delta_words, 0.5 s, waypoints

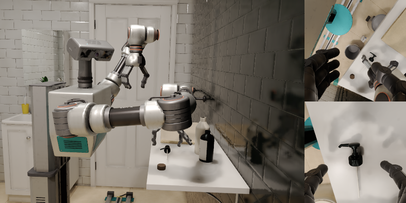R 79 360 1125, 0 100 0, 100 0 -7, 95, tips 0 -60 145, 23 102 130, 0 53 146, -23 102 130. L -76 106 1196, 0 100 0, 90 0 44, 56, tips 0 38 145, 23 -36 146, 0 -36 146, -23 -36 146. Base. Camera 1419, 0 15 99, 100 -3 0

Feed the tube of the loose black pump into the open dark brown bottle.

R close 35t500515499i500500500m500478500r500500500 L open 1t500500500i500500500m500500500r500500500 B500500500
